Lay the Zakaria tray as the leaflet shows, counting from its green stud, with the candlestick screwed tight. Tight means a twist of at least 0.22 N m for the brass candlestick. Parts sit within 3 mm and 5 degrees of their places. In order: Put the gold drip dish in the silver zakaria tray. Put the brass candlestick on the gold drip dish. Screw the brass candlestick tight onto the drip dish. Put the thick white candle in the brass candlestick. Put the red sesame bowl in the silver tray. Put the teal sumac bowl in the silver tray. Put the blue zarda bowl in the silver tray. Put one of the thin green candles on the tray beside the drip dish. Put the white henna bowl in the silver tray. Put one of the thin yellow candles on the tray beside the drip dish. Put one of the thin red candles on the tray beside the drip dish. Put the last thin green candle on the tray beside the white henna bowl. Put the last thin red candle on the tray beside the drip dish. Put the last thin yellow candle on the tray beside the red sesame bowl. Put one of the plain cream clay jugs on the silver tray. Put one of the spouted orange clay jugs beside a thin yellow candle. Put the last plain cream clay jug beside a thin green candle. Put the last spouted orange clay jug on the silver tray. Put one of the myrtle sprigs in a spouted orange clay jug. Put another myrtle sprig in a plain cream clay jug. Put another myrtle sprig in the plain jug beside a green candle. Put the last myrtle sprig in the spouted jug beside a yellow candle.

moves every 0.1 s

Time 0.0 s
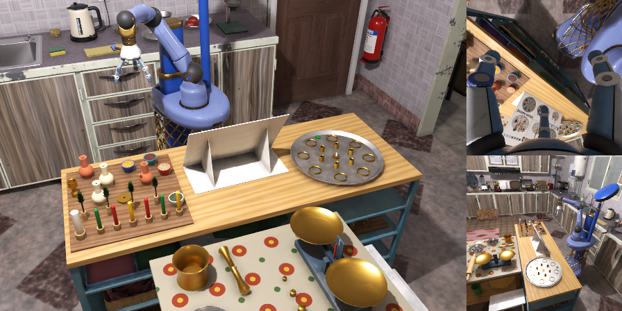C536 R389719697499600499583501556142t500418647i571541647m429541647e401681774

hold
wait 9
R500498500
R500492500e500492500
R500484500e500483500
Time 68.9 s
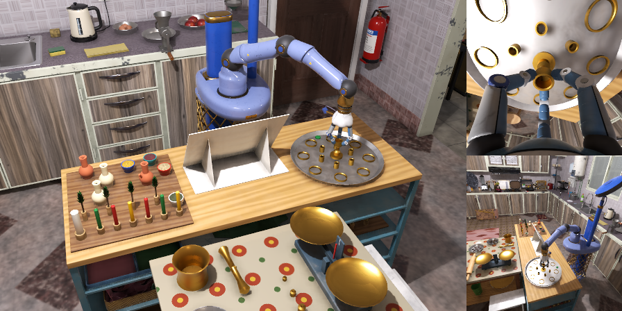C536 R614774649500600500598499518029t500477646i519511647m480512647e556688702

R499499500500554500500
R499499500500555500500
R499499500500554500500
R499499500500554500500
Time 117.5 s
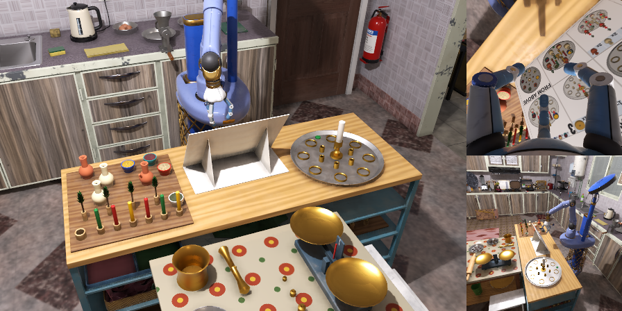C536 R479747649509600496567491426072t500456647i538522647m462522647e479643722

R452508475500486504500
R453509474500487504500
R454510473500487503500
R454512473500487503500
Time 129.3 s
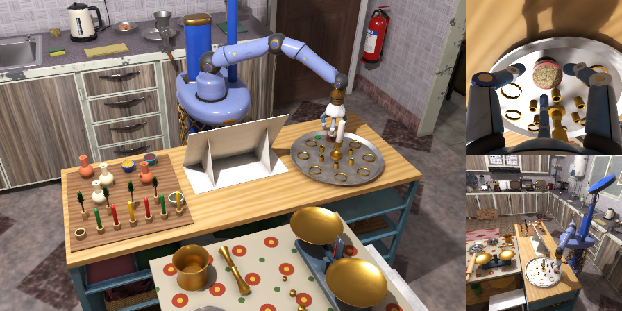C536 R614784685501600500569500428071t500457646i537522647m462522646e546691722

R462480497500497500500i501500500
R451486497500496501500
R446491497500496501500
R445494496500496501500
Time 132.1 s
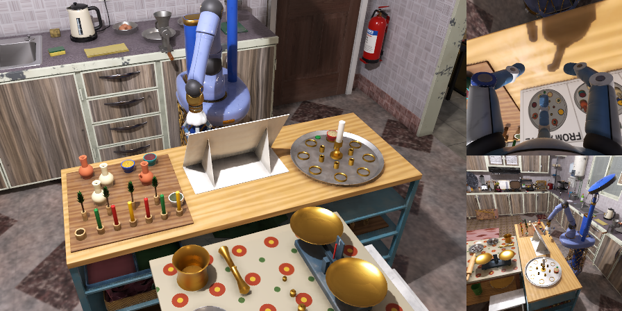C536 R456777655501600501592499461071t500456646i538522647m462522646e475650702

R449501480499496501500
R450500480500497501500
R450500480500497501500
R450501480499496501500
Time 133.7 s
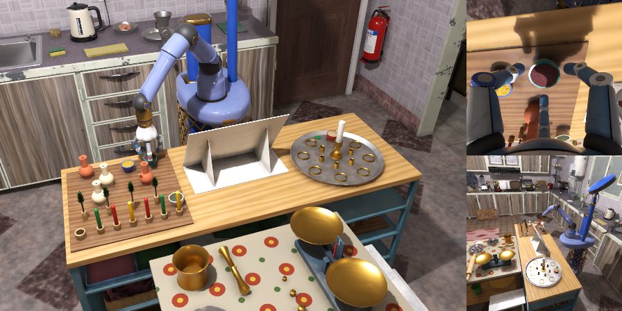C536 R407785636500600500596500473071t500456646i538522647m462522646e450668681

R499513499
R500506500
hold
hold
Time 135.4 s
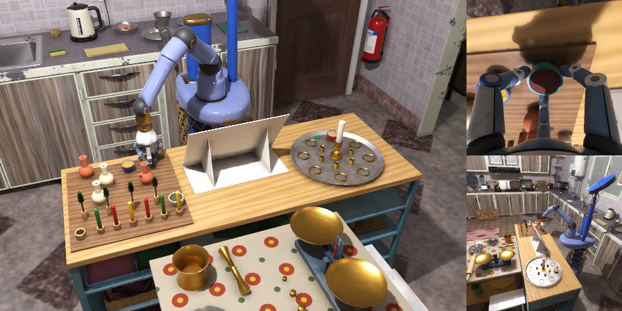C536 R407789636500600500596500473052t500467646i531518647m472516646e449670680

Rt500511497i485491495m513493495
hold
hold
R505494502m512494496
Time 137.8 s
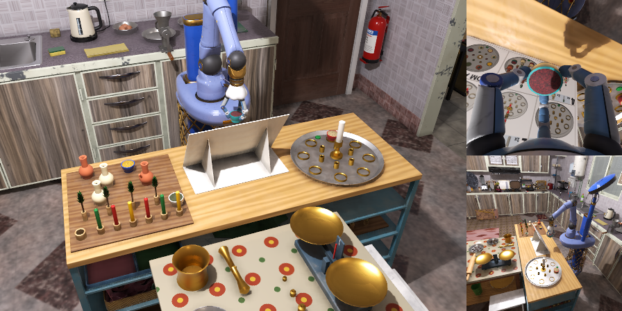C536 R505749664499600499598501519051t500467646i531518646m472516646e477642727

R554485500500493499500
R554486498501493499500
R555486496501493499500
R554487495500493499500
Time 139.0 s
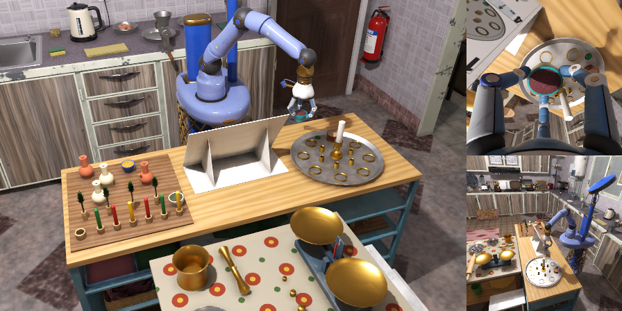C536 R572745653499600500587500549051t500467646i531518646m472516646e510659705

R521549492499493499500
R512553495499494499500
R508554497499495499500
R504553498
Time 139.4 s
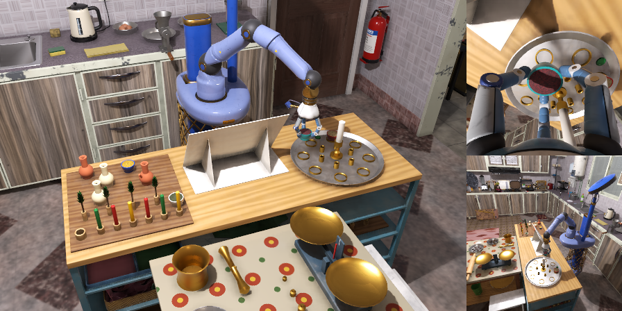C536 R577768651500600500583500556051t500467646i531518646m472516646e519669698

R502550498
R500541499i487491495m511493496
R499530499
R498517500
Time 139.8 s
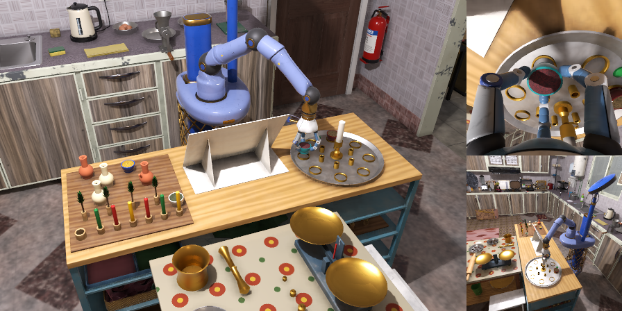C536 R578784651500600500583500556051t500467646i531517646m472516646e523677694

R498508500
R499503500
hold
hold
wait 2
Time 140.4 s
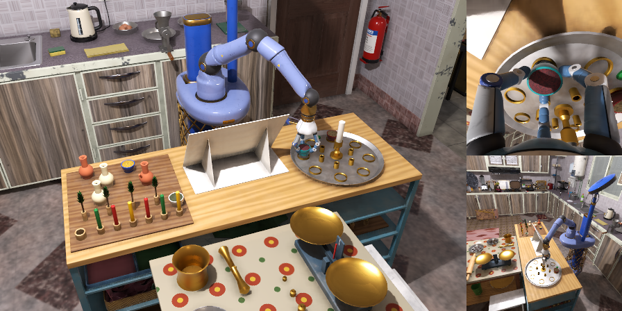C536 R578786651500600499583500556051t500467646i530517646m472516646e524678694

R500500499
R501502498501500501500
R501503498
R501502499
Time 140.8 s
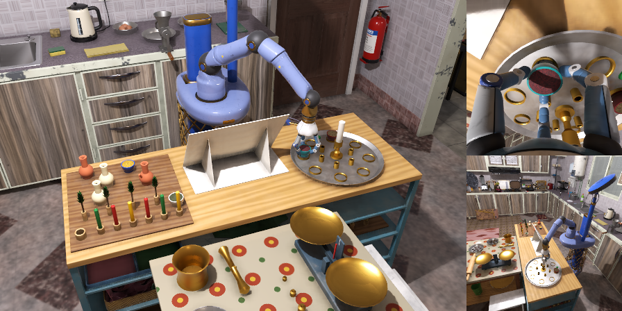C536 R578787650499600500583500556051t500467646i530517646m472516646e524679693

R500503500
R500504501
R500505500
R500504500
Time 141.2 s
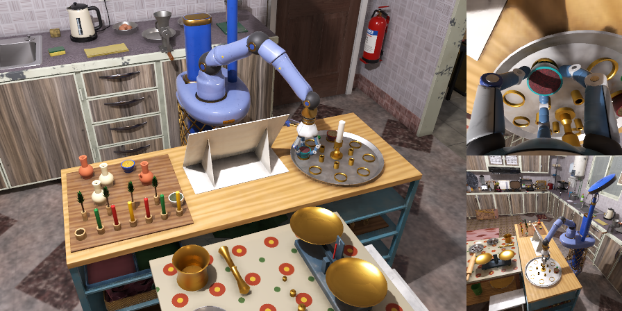C536 R578789650499600500583500556051t500467646i530517646m472516646e525680693

R500504500
R500505500
R499505500
R500499500
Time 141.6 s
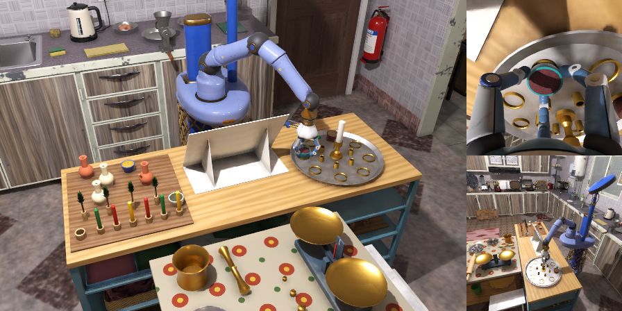C536 R578790650500600500583500556051t500467646i530517646m472516646e525681692

R500499500
hold
Rt499511496i488492496
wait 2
R499499500t499510497i490493497m510494497
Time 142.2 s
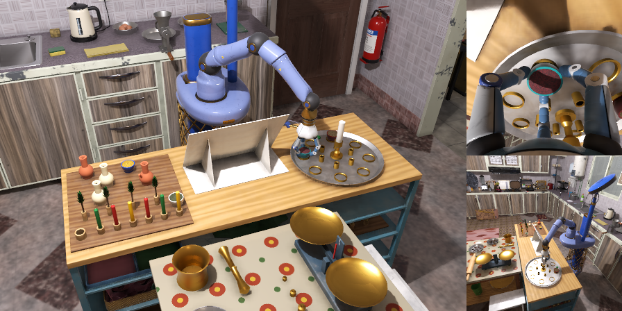C536 R578790650499600500583500556051t500467646i531517646m472516646e525681692

Rt500504499i496497499m504497499
Rt500499500i501500500m499500500
R500498500i501500500m499500500
Rt500498500i501501500m498501500
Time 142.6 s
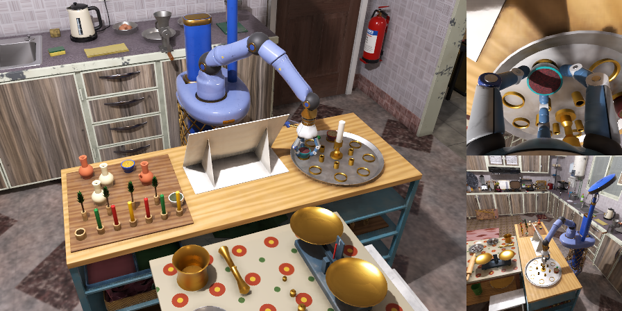C536 R578789650499600500583500556054t500465646i532518646m471516646e525681692

R500497500t500498500i502501500m498501500
R500492500t500495500i504502500m496503500
R500485500t500492500i506504500m493505500
R499475500i504503500
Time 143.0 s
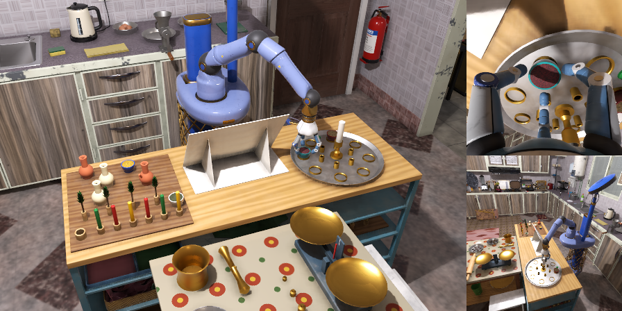C536 R578785650500600500583500556066t500459646i537521646m466520646e524679693

R499466501m495503500
R497455501
R495449502500502500500
R492447503501507500500
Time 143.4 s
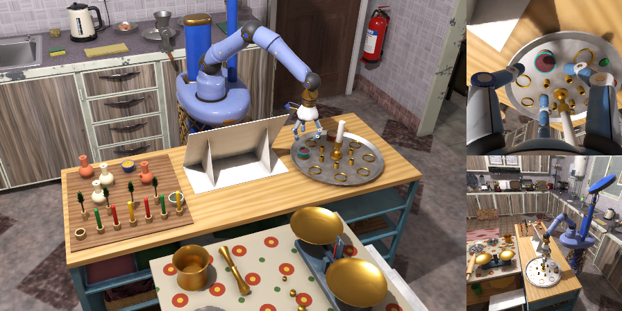C536 R576765651500600500584500554071t500456646i538522646m462522646e519670697

R489447504501512500500
R482450507500514501500
R475455509500515501500
R465465512501515500500
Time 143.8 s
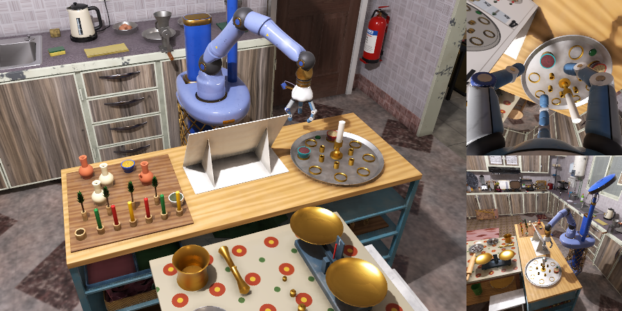C536 R568744654500600499594500535071t500456646i538522646m462522646e510659705

R456477515501515500500
R450491516501515501500
R448501516501515501500
R447506515501515501500
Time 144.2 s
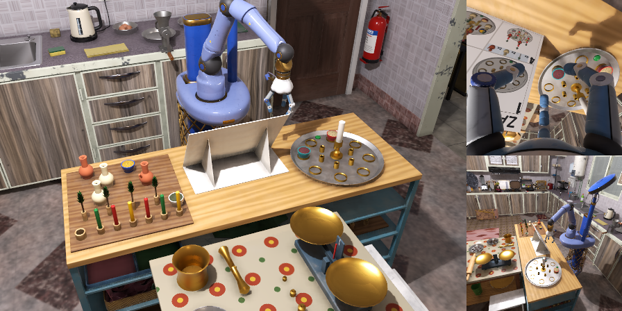C536 R546741661501600500599499513071t500456646i538522646m462522646e496648715

R446507513500515501500
R446507511500515501500
R446508510501515501500
R445508507501515501500
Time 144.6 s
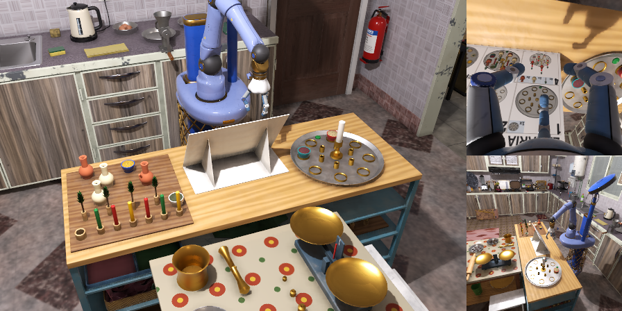C536 R523744666501600500600499491071t500456646i538522646m462522646e483643725

R446509505501515501500
R446510503501515501500
R445510501500515501500
R446510498500514501500
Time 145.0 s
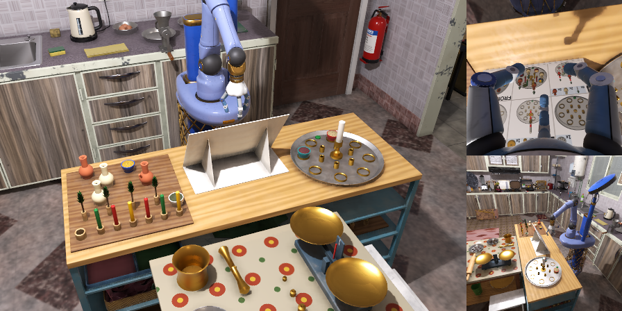C536 R499748667501600500595499469071t500456646i538522646m462522646e475641731

R447510497500514501500
R448510495500515501500
R447511492500515501500
R447512490500515501500
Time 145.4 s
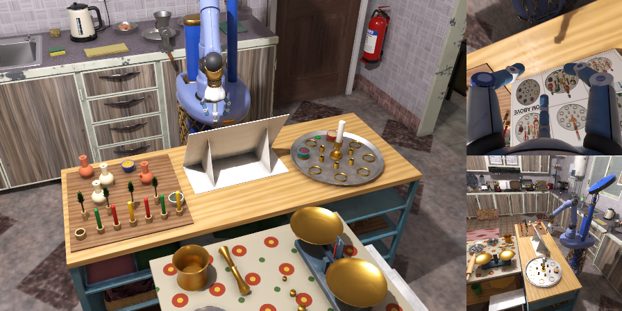C536 R477753665501600500586499449071t500456646i538522646m462522646e472641731

R448511488500515501500
R448511487500515501500
R448512486500514501500
R449513484500514501500
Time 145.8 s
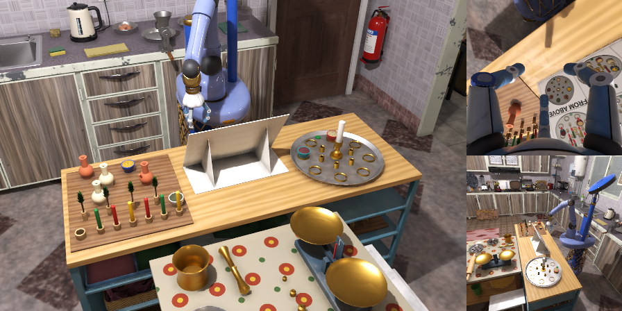C536 R454758659501600501573499431071t500456646i538522646m462522646e472643721

R450513482499515501500
R450513480499515501500e497513462
R450513479500515501500
R451513477500515501500
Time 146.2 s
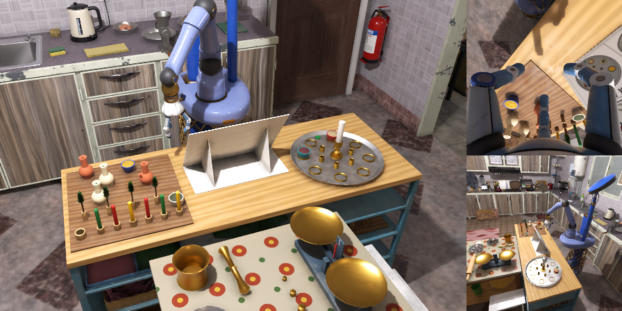C536 R435763652501600501558500418071t500456646i538522646m462522646e469648705

R451514477499515501500
R452514476499514501500
R453514474499514501500
R454514473499515501500
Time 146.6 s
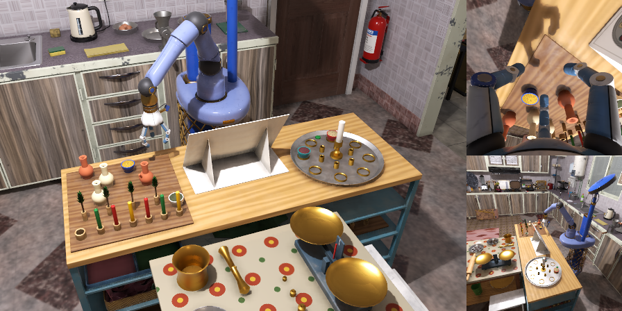C536 R412770641501600501536500407071t500456646i538522646m462522646e461659689

R454514473499515501500
R454514472499514501500
R457514471499514501500
R463514474499512501500
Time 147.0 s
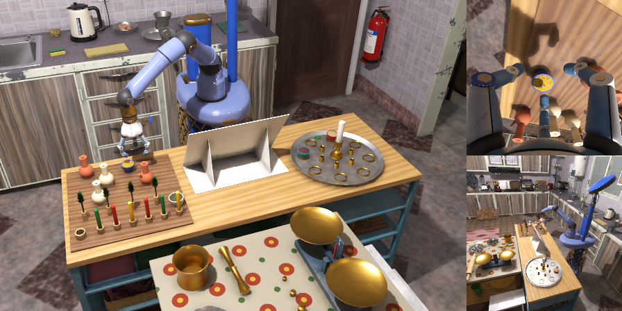C536 R393776629501600501515501401071t500456646i538522646m462522646e449673677

R471513480499510501500
R482511488499506501500
R491509493499503501500
R497505496
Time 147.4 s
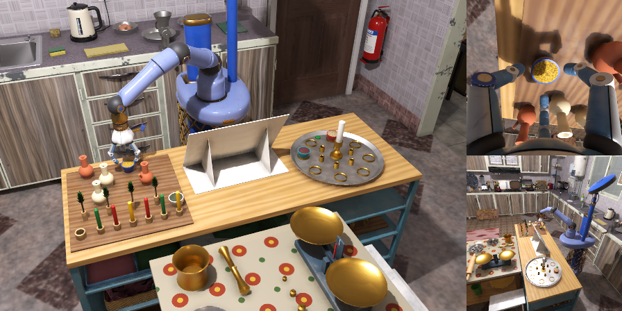C536 R386780625500600501507500400071t500456646i538522646m462522646e443683673

hold
hold
hold
R500512499
R499522498
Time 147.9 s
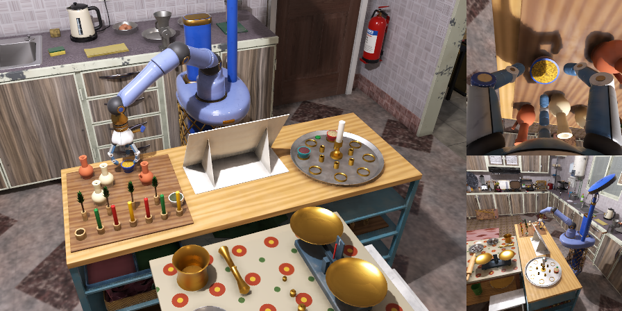C536 R386782625500600500508500400071t500456646i538522646m462522646e442684672

R499520499e499512494
R500512500499501500500
R501505500
R500502500500500500500
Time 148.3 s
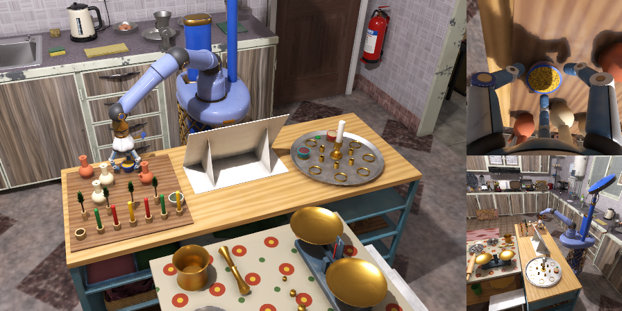C536 R386788624500600499507499400071t500456646i538522646m462522646e442688671

hold
hold
Rt500502500i498499500m502499500
Rt500505500i496498500m504498500
hold
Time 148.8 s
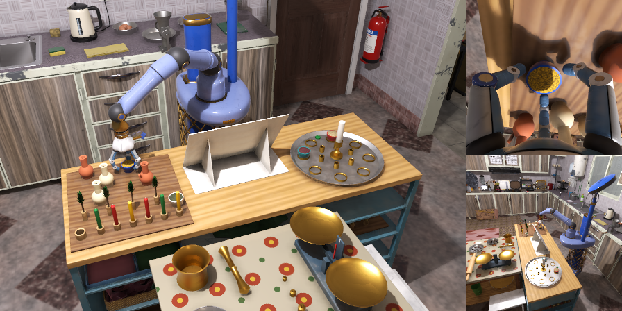C536 R386788624500600500507500400066t500459646i536521646m464521646e442688670

Rt500504500i496498500m504498500
Rt500504500i496498500m504498500
Rt500504500i496497500m504498500
Rt500504500i496497500m504498500
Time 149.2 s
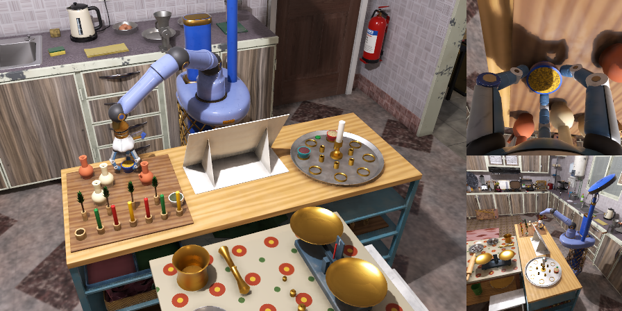C536 R386788624500600500507500400057t500463646i532519646m468518646e442688670

Rt500499500i496497500m504498500
Ri501500500m504498500
Rm503498500
Rt500501500i498499500m500499500
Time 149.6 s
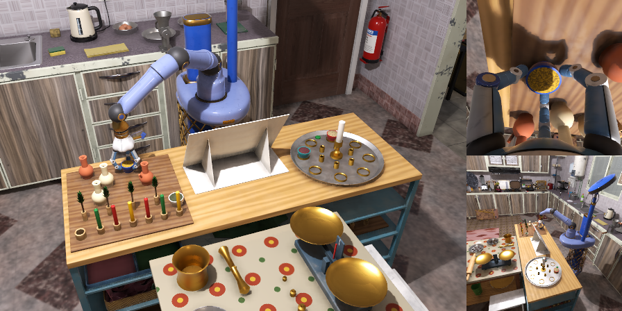C536 R386788624500600500507500400056t500462646i532518647m472517646e442688670

Rt500506499i492496498m505497498
Rt500510498i487492496m510494496
Rt500512497i485491495m514492495
Rt500511497
hold
